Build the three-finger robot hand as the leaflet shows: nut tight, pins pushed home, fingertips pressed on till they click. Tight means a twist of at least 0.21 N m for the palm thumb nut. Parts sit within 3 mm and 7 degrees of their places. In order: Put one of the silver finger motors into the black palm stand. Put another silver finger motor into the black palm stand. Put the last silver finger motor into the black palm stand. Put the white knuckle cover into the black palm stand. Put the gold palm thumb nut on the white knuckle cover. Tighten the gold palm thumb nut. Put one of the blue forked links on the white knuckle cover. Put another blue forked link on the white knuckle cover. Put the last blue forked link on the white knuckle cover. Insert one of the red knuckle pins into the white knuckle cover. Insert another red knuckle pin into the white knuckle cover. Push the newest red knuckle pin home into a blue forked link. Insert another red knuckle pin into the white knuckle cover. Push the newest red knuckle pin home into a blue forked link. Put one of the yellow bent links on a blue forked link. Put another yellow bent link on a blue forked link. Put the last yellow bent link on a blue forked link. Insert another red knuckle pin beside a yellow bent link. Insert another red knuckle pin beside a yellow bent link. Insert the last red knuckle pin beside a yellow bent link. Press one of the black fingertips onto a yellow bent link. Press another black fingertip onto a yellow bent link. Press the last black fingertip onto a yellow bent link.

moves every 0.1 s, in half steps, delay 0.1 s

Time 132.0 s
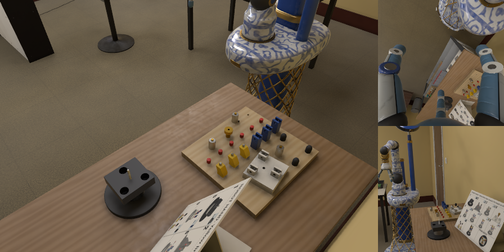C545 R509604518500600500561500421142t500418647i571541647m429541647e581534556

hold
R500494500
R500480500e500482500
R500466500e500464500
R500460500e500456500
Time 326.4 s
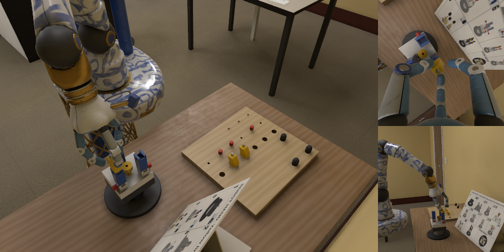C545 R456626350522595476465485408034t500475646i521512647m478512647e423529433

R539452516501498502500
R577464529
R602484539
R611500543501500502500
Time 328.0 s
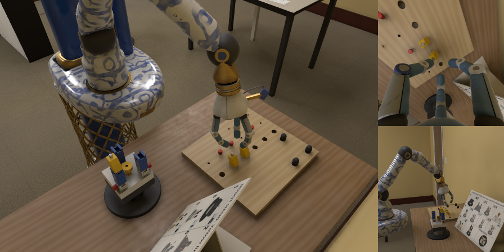C545 R530650380518596480469486406035t500475646i522513647m478512647e455541417

R500538500
R497520499
R497508499
hold
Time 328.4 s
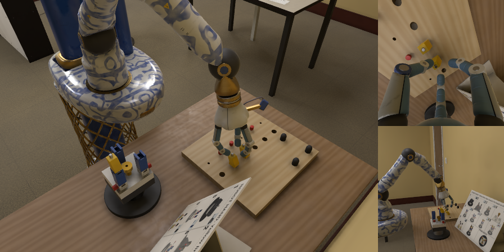C545 R531657380518596479469486406035t500475646i522513647m478512647e460545415

R500500500
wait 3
R499506498
R499516498
R500528500
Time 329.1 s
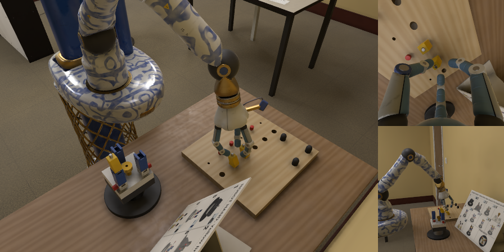C545 R531658380519596479469486406035t500475646i522513647m478512647e461545414

R500534500500502500500e513516487
R500532500
R499522498
R500512500
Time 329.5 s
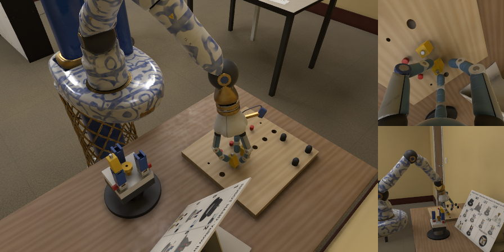C545 R531664380518596479468486406035t500475646i522513647m478512647e464548412

hold
hold
Rt500502500i497498500m503499500
Rt500508500i493496500m508496500
Rt500511500i489494500m511494500
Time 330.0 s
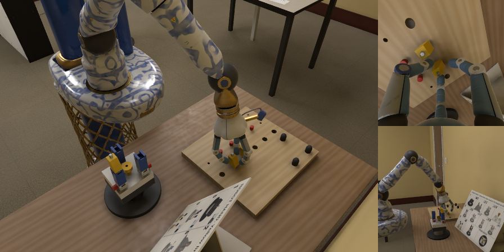C545 R531666380518596479468486406034t500475646i522513647m479512647e464549412

Rt500511501i490494500m507496500
Rt500502499i495497498m505496497
Rt500506496i492495494m512491492
Rt500510492i488493490m518487487
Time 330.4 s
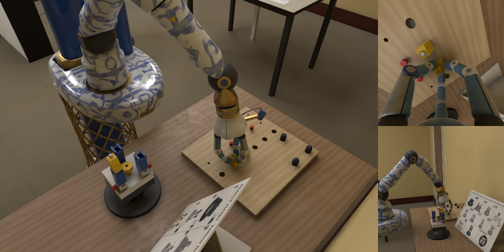C545 R531666380518596479468486406017t500483648i512507647m484511648e464549412

R500494500t500512493m515489490
R500486500t500515493i490495495m516487491
R500478500t500513495i494497498m512489493
R500472500t500510496i496498499m509489495
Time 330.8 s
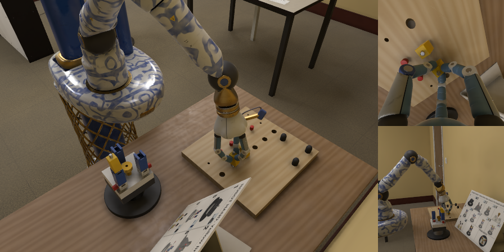C545 R531665380518596479468486406012t500482646i508504642m487510646e464548412

R498474501t500510496m510489494
R500482500m510488494
R500492500m510488493
hold
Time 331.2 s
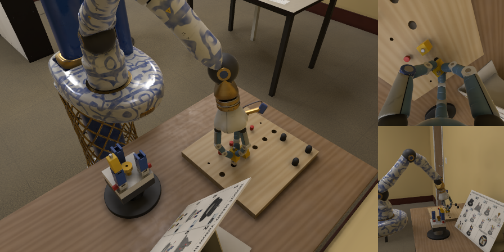C545 R531660380519596479468486406013t500482646i508505643m487510647e461546414

hold
R500494500
R500486500
R497468499t500511495m509487493
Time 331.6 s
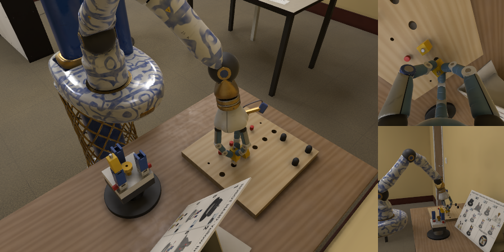C545 R531659380518596479468486406013t500482646i508505643m487510647e461546414

R495448498
R481424494
R466408490502502499500t500512495m510486493
R445402483t500513494i494496496m512485491
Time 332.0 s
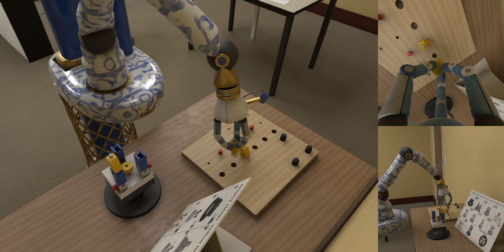C545 R529648379519596479468486406013t500482646i508504643m486509647e456541417

R426406477502504499500t500515493i493495495m513484490
R412416472502504499500i492495495m514484489
R403430470502504499500i493495496
R395442468502506499500
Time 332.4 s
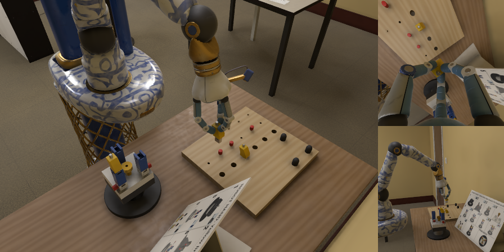C545 R515628375520596479465487407012t500482646i507504643m486509647e441532427

R389452466502506499500
R386462465502506499500
R384474464502506499500
R385488466503506501500
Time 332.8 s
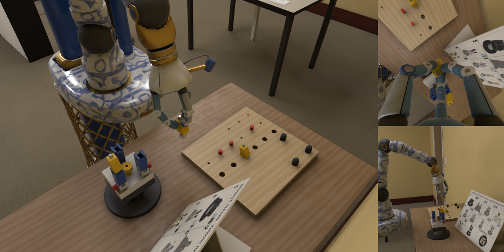C545 R492617367521596479462488408012t500482646i507504643m486508646e432527440

R395500468503506501500
R426518477i494496496m514483489
R458532487500502500500
R484528495t500514493i497497498m512484491
